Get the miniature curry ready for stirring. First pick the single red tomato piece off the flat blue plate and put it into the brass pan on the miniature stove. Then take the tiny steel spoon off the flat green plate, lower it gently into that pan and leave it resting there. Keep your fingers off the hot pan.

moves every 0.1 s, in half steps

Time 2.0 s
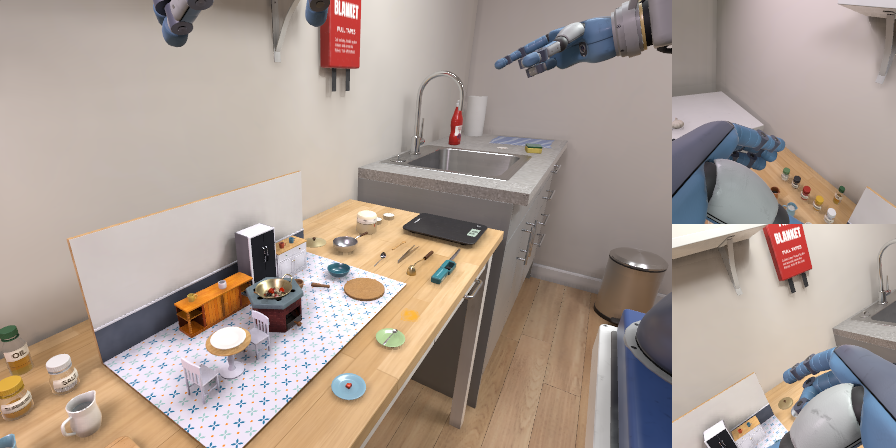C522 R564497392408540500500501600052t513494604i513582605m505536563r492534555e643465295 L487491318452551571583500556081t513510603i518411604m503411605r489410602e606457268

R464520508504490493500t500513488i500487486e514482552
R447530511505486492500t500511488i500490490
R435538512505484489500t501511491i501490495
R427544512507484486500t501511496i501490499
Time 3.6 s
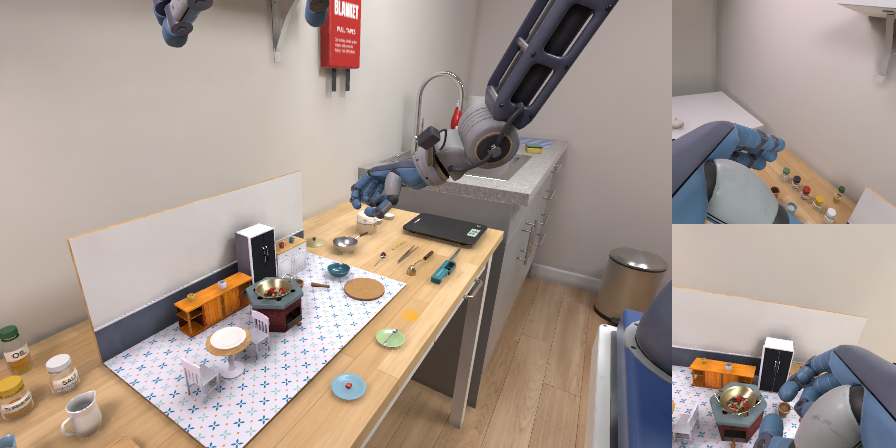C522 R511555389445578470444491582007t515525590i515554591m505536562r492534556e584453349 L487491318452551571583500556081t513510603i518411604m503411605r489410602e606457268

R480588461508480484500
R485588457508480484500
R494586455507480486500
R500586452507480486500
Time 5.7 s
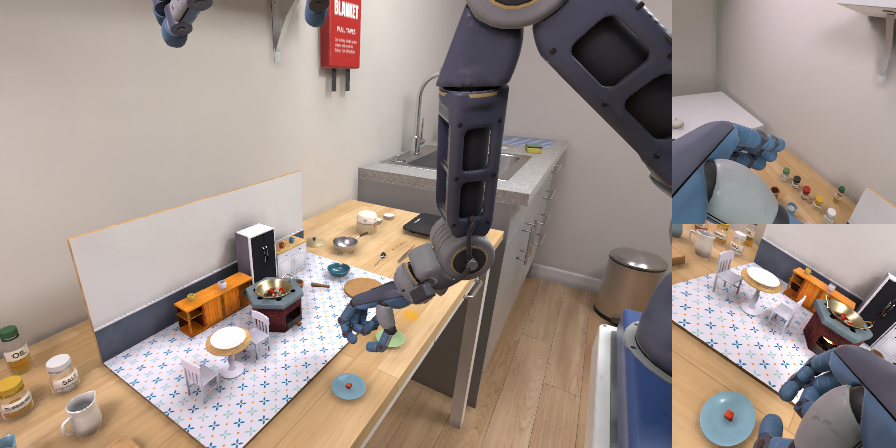C522 R511599365479593469418500557008t515525591i515554591m505536563r492534555e544477351 L487491318452551571583500556081t513510603i518411604m503411605r489410602e606457268

Re490504482
Re480512458
Re474516445
Re473520442
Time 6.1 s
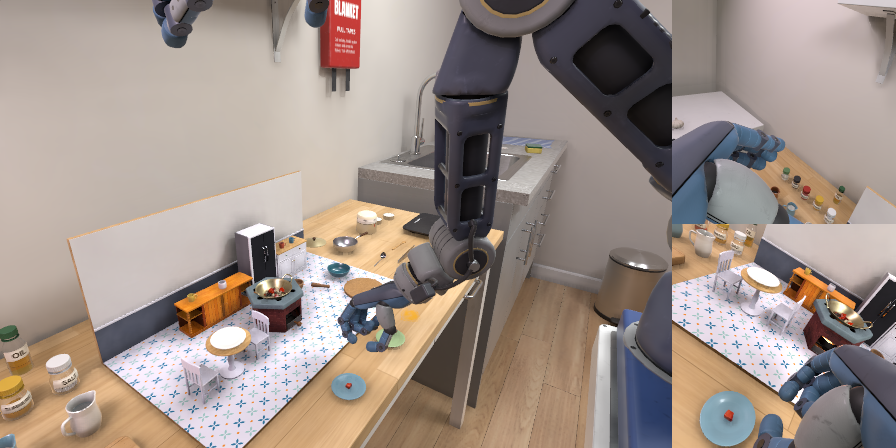C522 R511599365479593469418500557008t515525591i515554591m505536563r492534555e541479343 L487491318452551571583500556081t513510603i518411604m503411605r489410602e606457268

Re473524442
Re473528439
Re474534438
Re475538436
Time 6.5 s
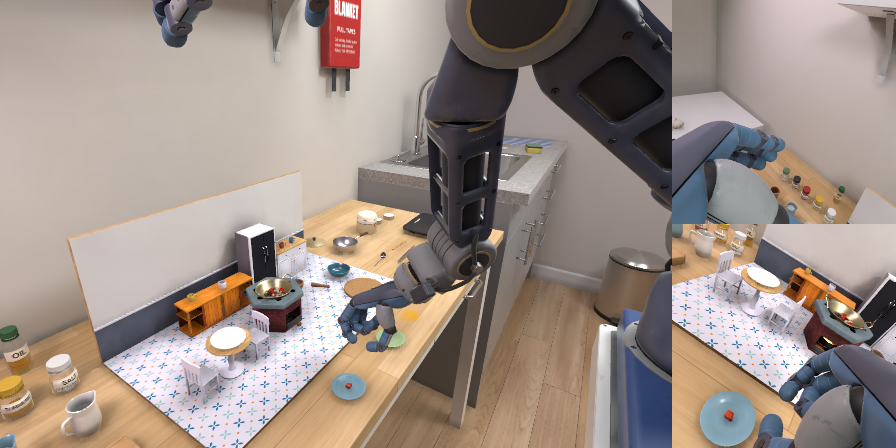C522 R511599365479593469418500557008t515525591i515554591m505536563r492534555e535485330 L487491318452551571583500556081t513510603i518411604m503411605r489410602e606457268

Re476544434
Re478550435
R501502496503500499500e483544441
R497504493507500497500e493530448
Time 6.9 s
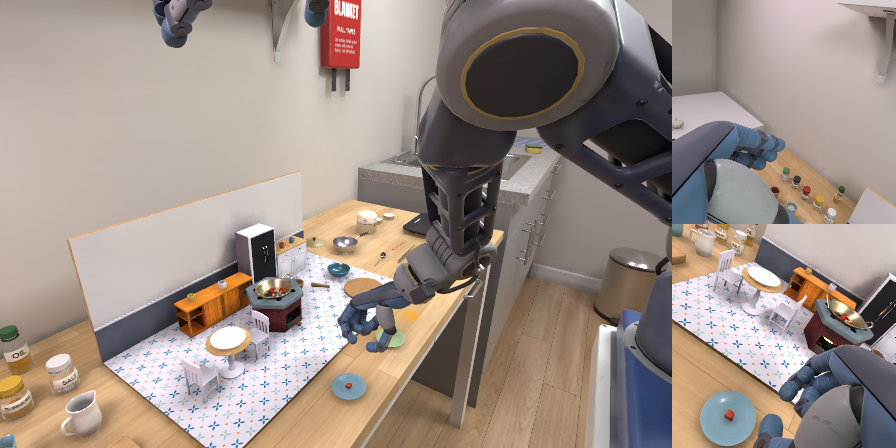C522 R511599365479593470418500557008t515525591i515554591m505536563r492534555e530495316 L486491318452551571583500556081t513510603i518411604m503411605r489410602e606457268

R493510488513500492500e502520442
R488518482520500484500
R484522480525500483500
R485522478526502481500
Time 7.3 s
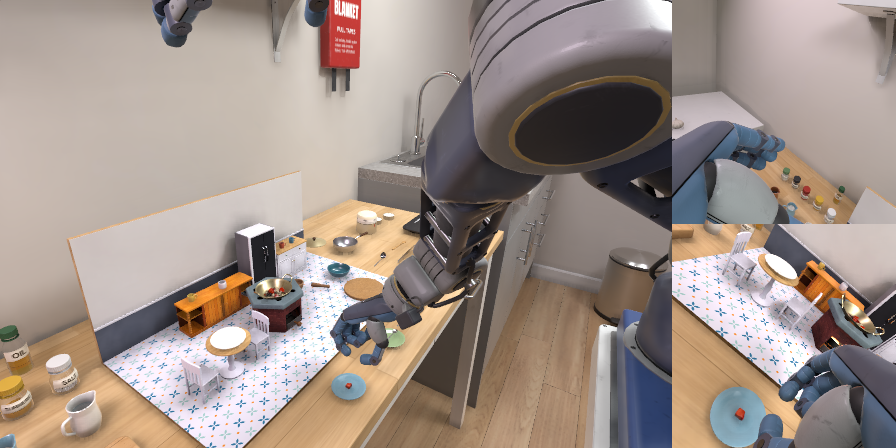C522 R508603362488598483418500557008t515525591i515554591m505536563r492534555e532500301 L487491318452551571583500556081t513510603i518411604m503411605r489410602e606457268

R489526481525502483500
R491528485522500485500
R493528488515500488500
R497526493
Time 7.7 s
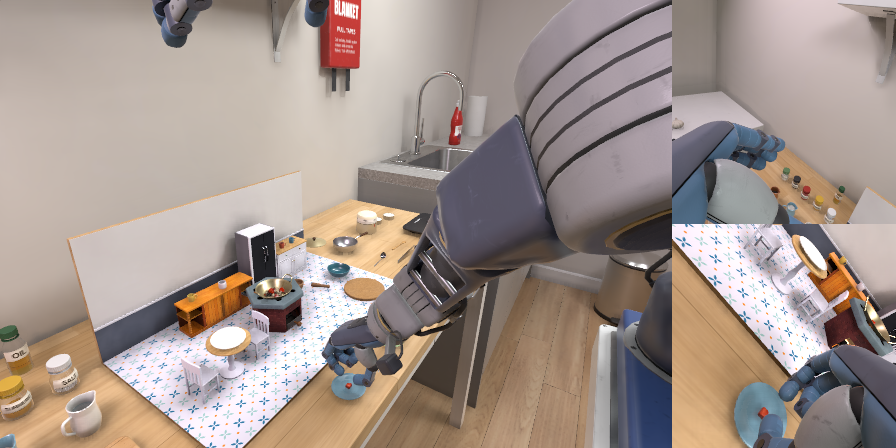C522 R506608360499600498418500557008t515525591i515554591m505536563r492534555e535507289 L487491318452551571583500556081t513510603i518411604m503411605r489410602e606457268

R501522498
R502514501
R502508501
R501502498
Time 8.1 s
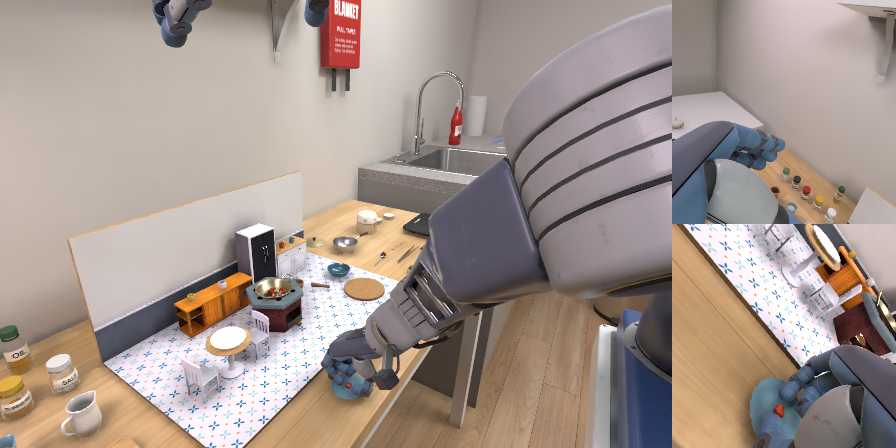C522 R506613360500600499418500558008t515525591i515554591m505536563r492534555e534511288 L487491318452551571583500556081t513510603i518411604m503411605r489410602e606457268

hold
hold
Rt500501500
Rt500505500i500496501
hold
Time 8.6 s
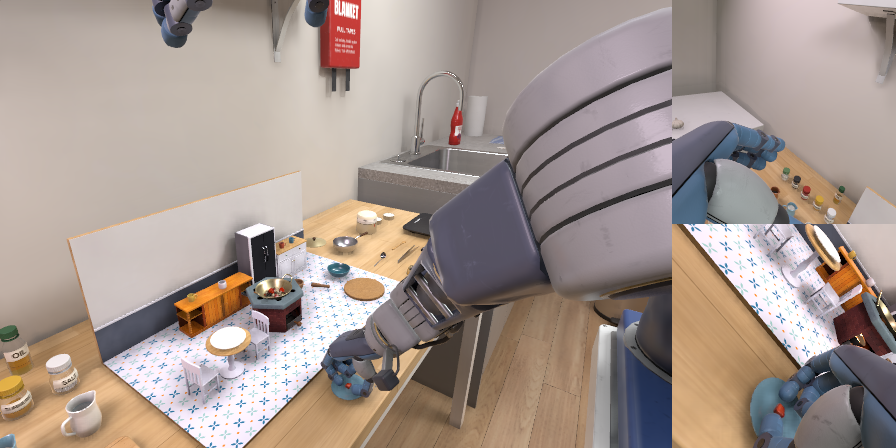C522 R506613359500600499418500558006t515526590i515553591m505536563r492534555e534511288 L487491318452551571583500556081t513510603i518411604m503411605r489410602e606457268

Ri500496501
Ri501496500
Rt500502500i501495500
Rt500502500
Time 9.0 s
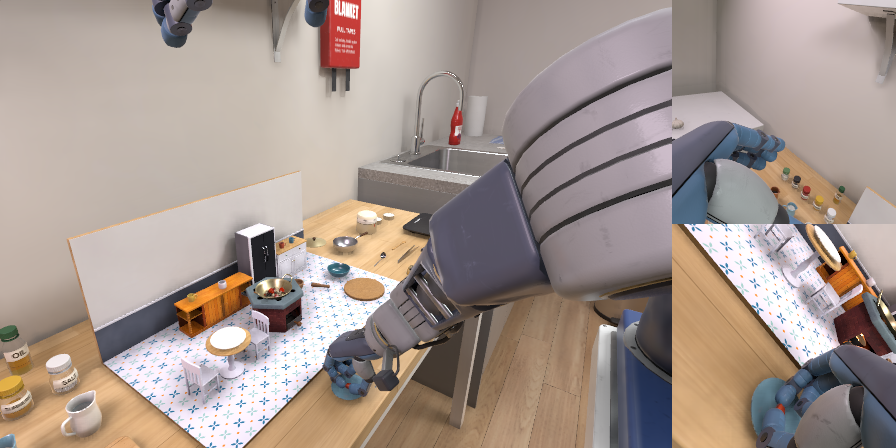C522 R506613359500600499418500558000t515530591i516548591m505536563r492534555e534511288 L487491318452551571583500556081t513510603i518411604m503411605r489410602e606457268

Rt500499499i499500500
Rt500502498i500498498m500500498r500500499
Rt500503498i500497498m500500497r500500497
Rt501505498
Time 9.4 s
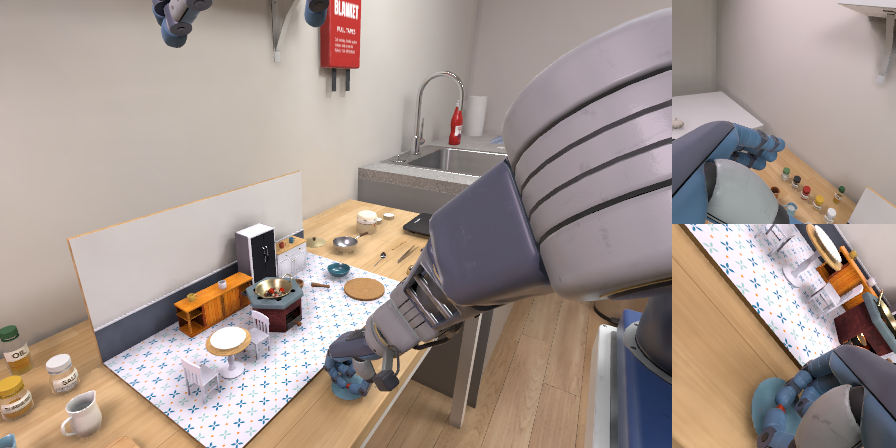C522 R506613359500600499418501558000t514530590i516547591m505536561r492534554e534511288 L486491318452551571583500556081t513510603i518411604m503411605r489410602e606457268

Rt501504499m500500497
Ri501497499r500500498
Ri501496499m500500497r500500498
R502494501r500500498
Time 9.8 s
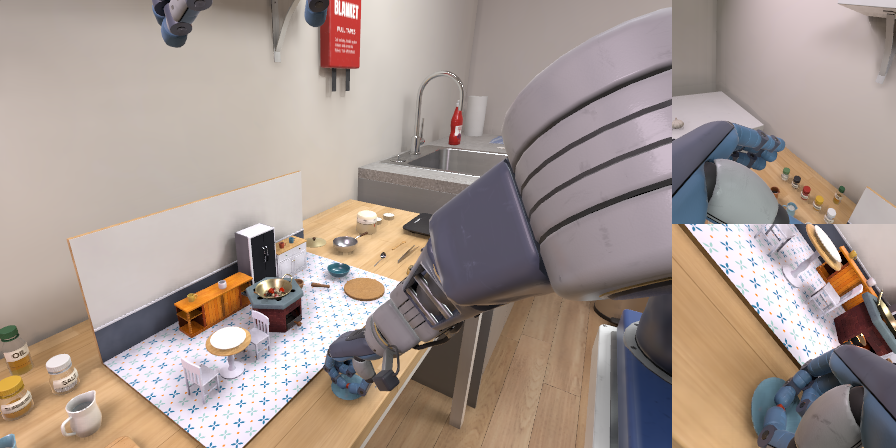C522 R506613359500600499418501558000t515531590i516547591m505537558r492534551e534511288 L487491318452551571583500556081t513510603i518411604m503411605r489410602e606457268

R502488501m500500497r500500498
R502480501
R501472503499502502500
R500466519495508508500t500504499i500495498m500501498r500501498e499464531
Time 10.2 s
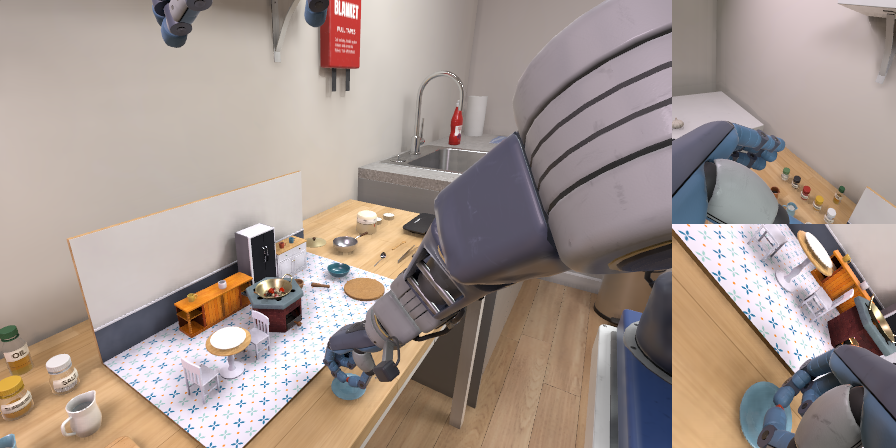C522 R506609360500600499419500558000t515531590i516546592m505537555r492534550e535507289 L486491318452551571583500556081t513510603i518411604m503411605r489410602e606457268

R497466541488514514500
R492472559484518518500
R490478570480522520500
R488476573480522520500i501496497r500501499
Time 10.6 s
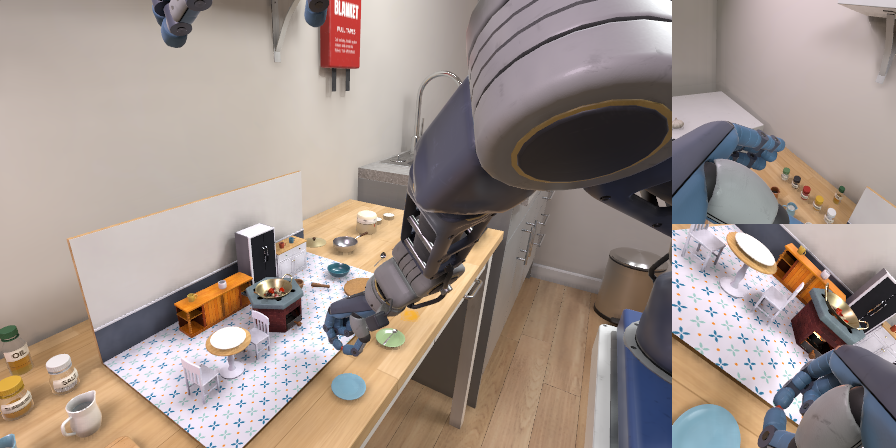C522 R504603372486598488427498569000t514531590i515546592m505538553r492535548e531501305 L486491318452551571583500556081t513510603i518411604m503411605r489410602e606457268

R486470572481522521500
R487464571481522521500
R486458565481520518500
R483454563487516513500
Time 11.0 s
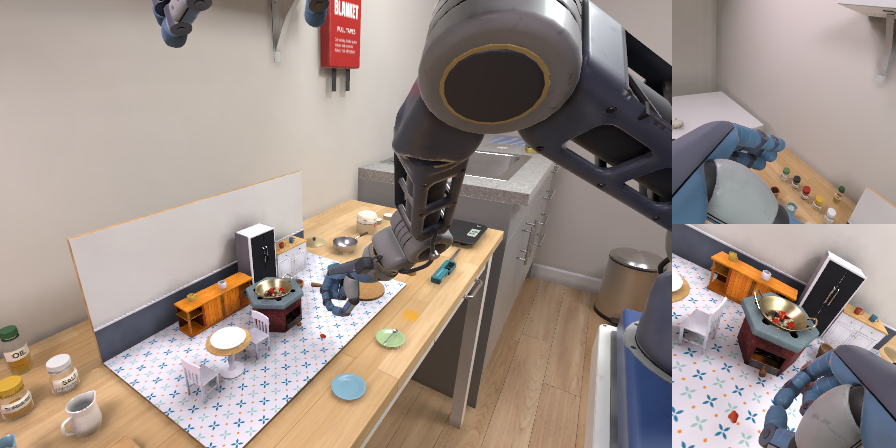C522 R500597385471593479439499579000t515532590i516545591m505538553r492536547e530494323 L486491318452551571583500556081t513510603i518411604m503411605r489410602e606457268

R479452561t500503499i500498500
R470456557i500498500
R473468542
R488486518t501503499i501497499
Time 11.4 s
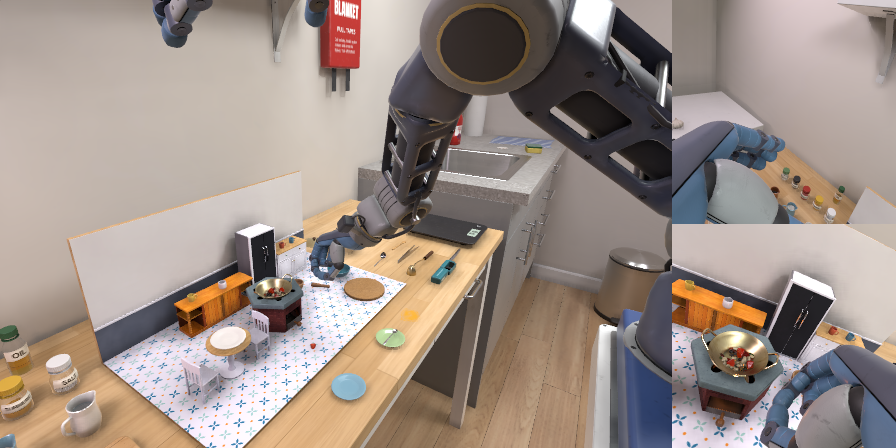C522 R493587399466591476443500582000t514534590i516543591m505538553r492536547e533489333 L486491318452551571583500556081t513510603i518411604m503411605r489410602e606457268

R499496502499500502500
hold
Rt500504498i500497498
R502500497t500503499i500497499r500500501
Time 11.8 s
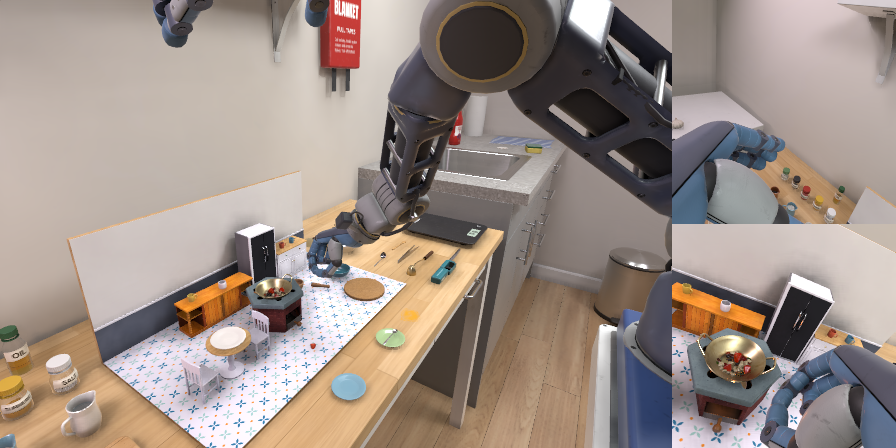C522 R493586399465591476443500582000t515534590i517543591m505538553r492536547e533489333 L487491318452551571583500556081t513510603i518411604m503411605r489410602e606457268

R505502492501504498500t500499500i499502500m500499503r500499503
R508508484502510497500t500493501i499509501m500498505r500499504
R511518472502516497500t500490502i498511501m500499507r500499505
R516526460502522494500t500492500m500501504r500499505
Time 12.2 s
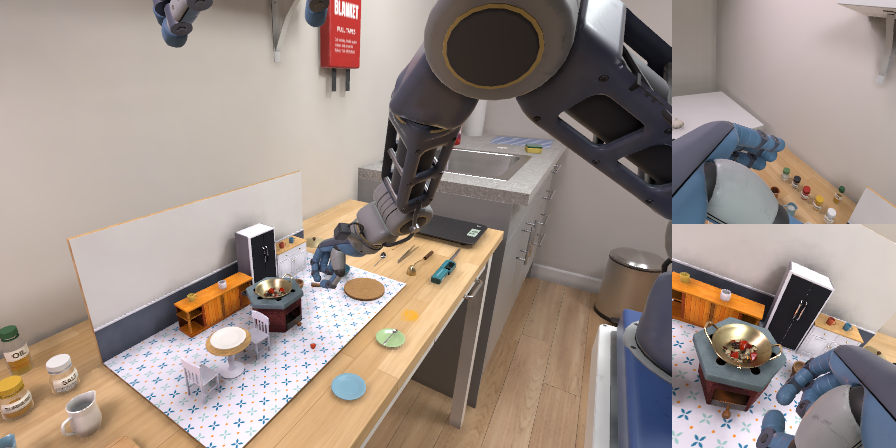C522 R495590395466592480451500587004t514527591i515552592m505536559r492534552e532490328 L487491318452551571583500556081t513510603i518411604m503411605r489410602e606457268

R520532451504526491500i499505500m500501504r500499504
R522532448504528491500m500500502
R521530454505526492500m500500502e499534418
R517524463504522493500r500500501e499536425
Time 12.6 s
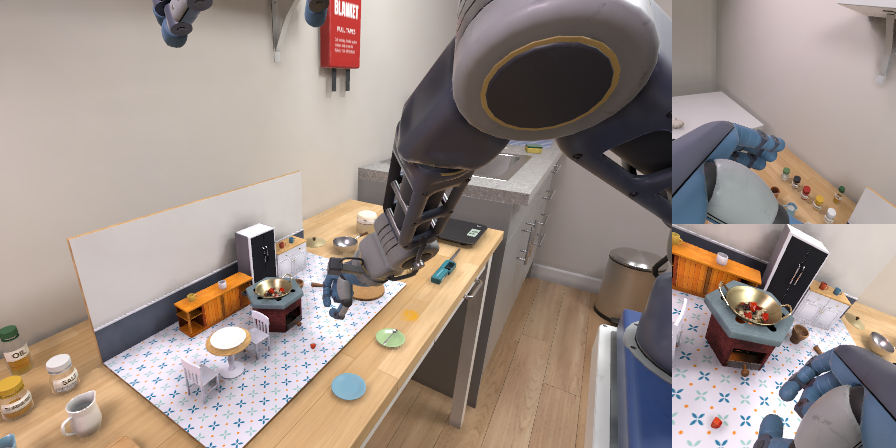C522 R499597385469595490469500595008t514524590i514555592m505536562r492534555e532495311 L486491318452551571583500556081t513510603i518411604m503411605r489410602e606457268

R512514474502514497500e501528448
R507506486501508498500e503516471
R504502493
hold
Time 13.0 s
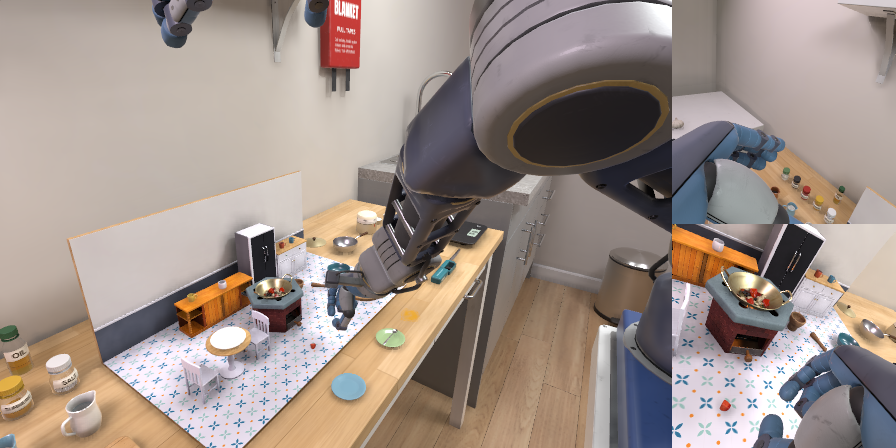C522 R500599382470595492474500597008t514524590i514555592m505537562r492534556e532499304 L486491318452551571583500556081t513510603i518411604m503411605r489410602e606457268

hold
R496504499502502494500
R488510497502502487500e499500502
R477516495505504477500e498494511
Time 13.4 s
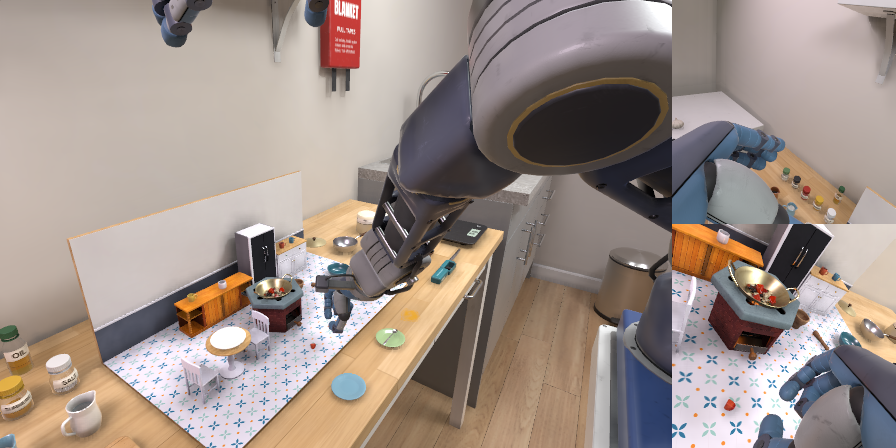C522 R499601382477597493476501597009t514524590i514555592m505537562r492534556e532499304 L487491318452551571583500556081t513510603i518411604m503411605r489410602e606457268

R470522495508506469500e498480537
R470526495507508467500
R474528495507508471500
R483528496505504482500
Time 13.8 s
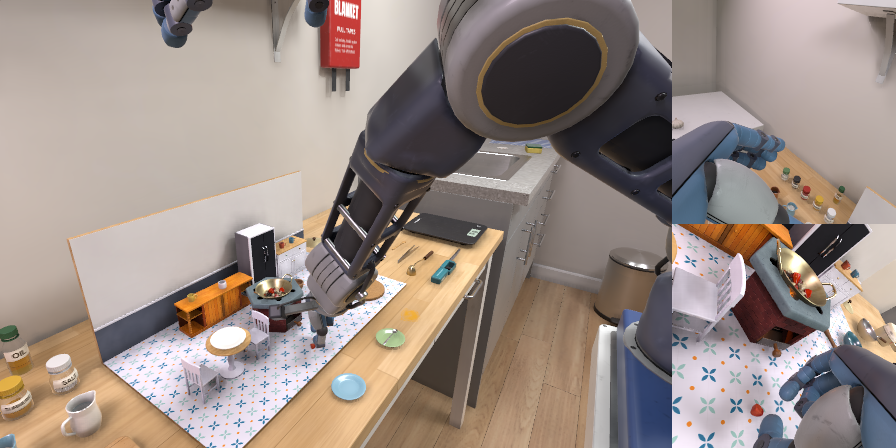C522 R493607381499600500481500598009t514524590i514555592m505537562r492534556e530496315 L486491318452551571583500556081t513510603i518411604m503411605r489410602e606457268

R494528498
R498522499
R501514498
hold
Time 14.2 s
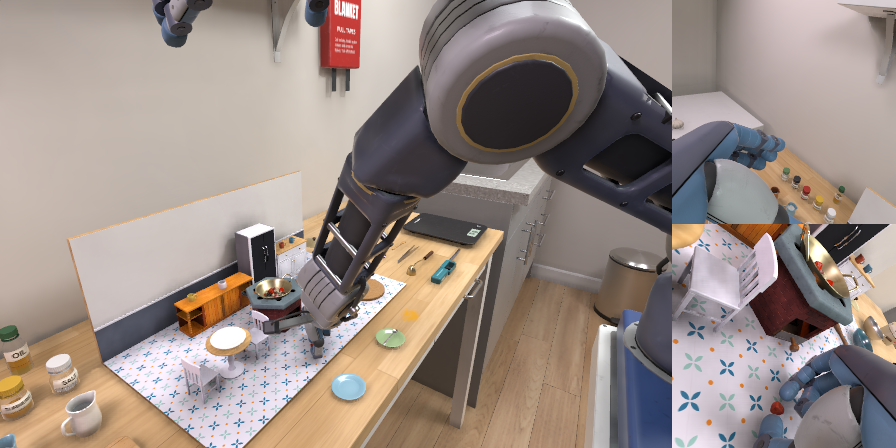C522 R492612381501600500481500598008t514524590i514555592m505537562r492534556e528500316 L487491318452551571583500556081t513510603i518411604m503411605r489410602e606457268

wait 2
Rt500505500i501495500
hold
R501500498i500495500
Ri500495500
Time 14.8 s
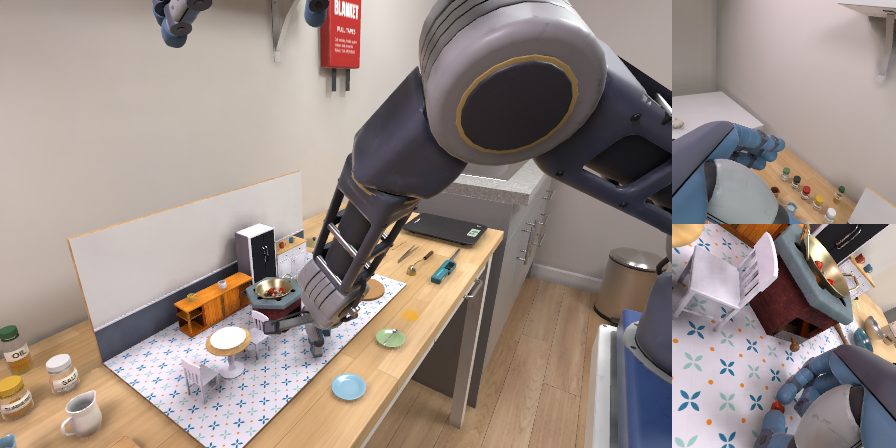C522 R492612381500600500481500598002t515529590i515550591m505537562r492534556e528500316 L486491318452551571583500556081t513510603i518411604m503411605r489410602e606457268

Ri500495500
Rt500496500i501495500
Ri501496500
Rt500501500i500499500
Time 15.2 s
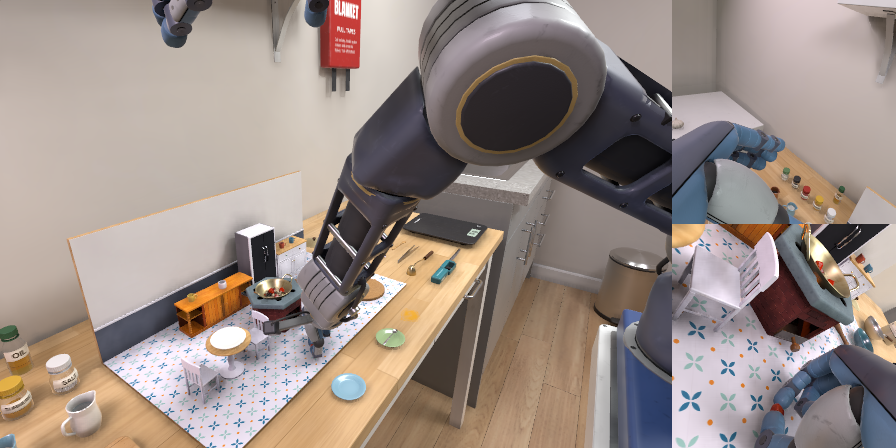C522 R492612381500600500481500598001t515527590i516545591m505537562r492534556e528500316 L486491318452551571583500556081t513510603i518411604m503411605r489410602e606457268

Rt500505499i500499499m500500499r500500498
Rt500506498i500498498m500500497
Rt501505498i501497498r500500497
Rm500500497
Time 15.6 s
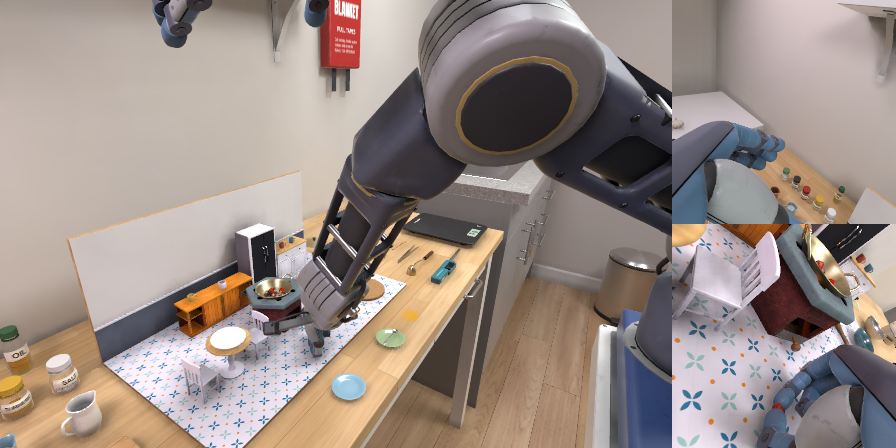C522 R492612381500600500481500598000t514529590i516545591m505537560r492534554e528500316 L486491318452551571583500556081t513510603i518411604m503411605r489410602e606457268

Rm500500497r500500498
Rr500500498
Rm500500497r500500498
hold
Rm500500498r500500498
hold
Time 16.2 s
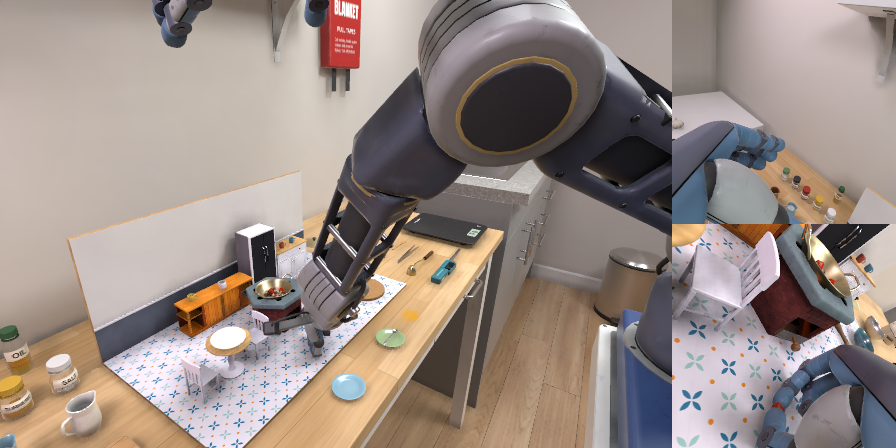C522 R492612381500600500481500598000t515530590i517545591m505537555r492534549e528500316 L486491318452551571583500556081t513510603i518411604m503411605r489410602e606457268

Rm500501498r500501498
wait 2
R503492499
R503486499r500501499
R502478501499498502500
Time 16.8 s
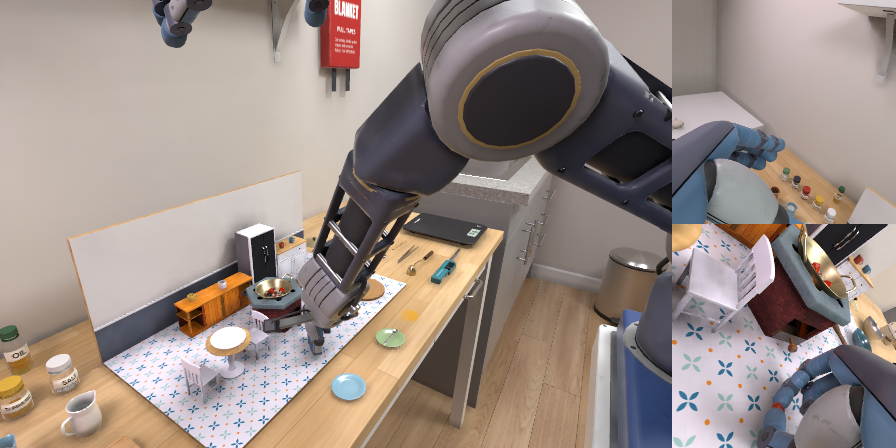C522 R492611381500600500481500598000t515530590i517545591m505538553r492535548e528499316 L487491318452551571583500556081t513510603i518411604m503411605r489410602e606457268

R502470501498496506500
R505458503496490509500
R506448509493484514500
R507442519492480519500
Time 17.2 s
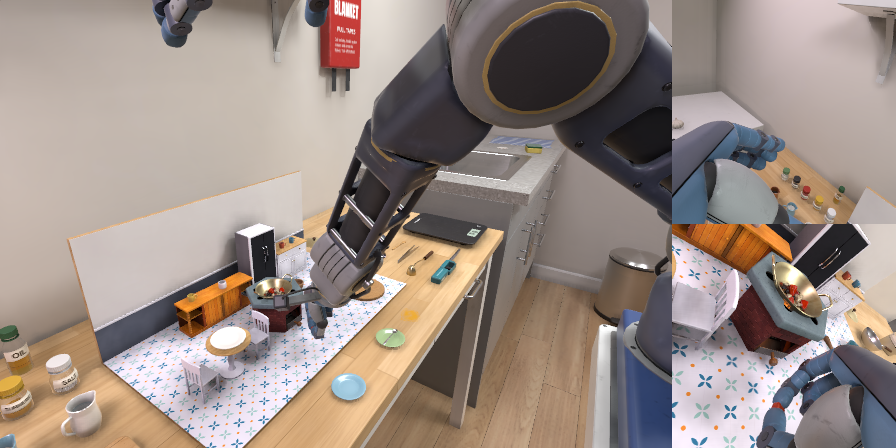C522 R493602382493600496474502596000t515530590i517545591m505538553r492536547e532493315 L487491318452551571583500556081t513510603i518411604m503411605r489410602e606457268

R503440528492478523500
R497444541490478522500e506484520
R489452550490478522500e500482550
R483460556492478523500e494490563
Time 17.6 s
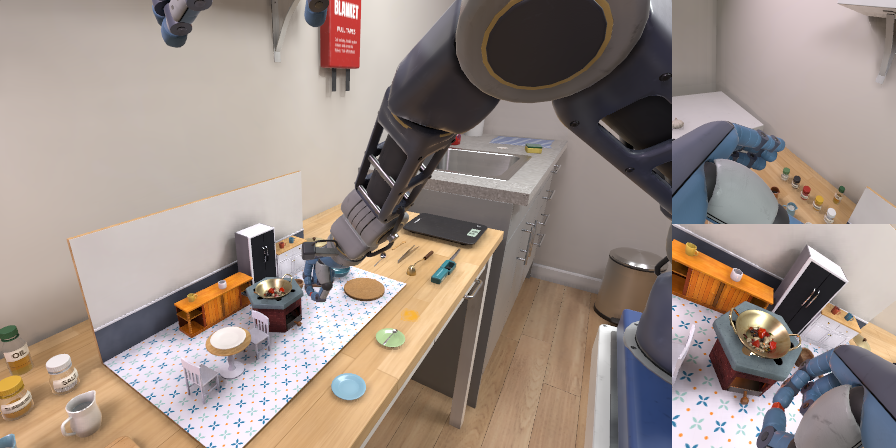C522 R491590390478597487457502590000t515530590i517545591m505538553r492536547e534489319 L486491318452551571583500556081t513510603i518411604m503411605r489410602e606457268

R481468555493480522500e494498568
R483474548492482519500e496500562
R488478537493486514500
R492484526496490509500
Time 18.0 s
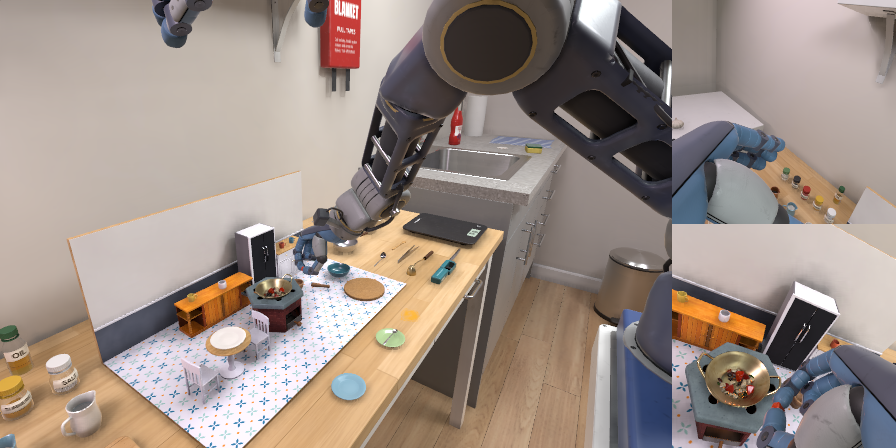C522 R487585400468592479446501584000t515530590i517545591m505538553r492536547e533489332 L486491318452551571583500556081t513510603i518411604m503411605r489410602e606457268

R495490516498494506500
R498496506498498503500
hold
hold
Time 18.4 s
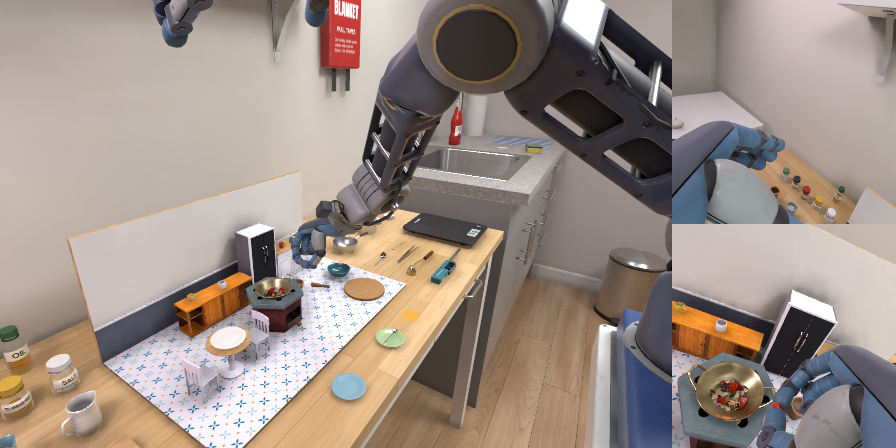C522 R485583403465591476443500582000t515530590i517545591m505538553r492536547e532489335 L487491318452551571583500556081t513510603i518411604m503411605r489410602e606457268

R491498496
R477500492
R462502489503500499500
R452504490
